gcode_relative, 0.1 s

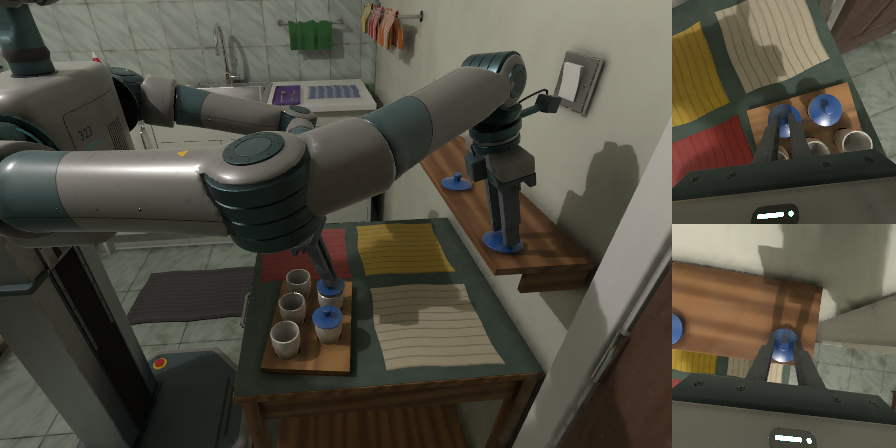R 849 -217 1080, 31 0 -95, 1 -100 0, 34. L 551 -72 871, 30 -8 -95, -26 -97 0, 17. Base. Camera 525 -715 1437, 6 84 -54, 100 -8 -2

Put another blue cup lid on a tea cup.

T2 G91 G1 X0.1 Y0.0 Z-1.6 A0.0 B0.0 C0.0 S13.0
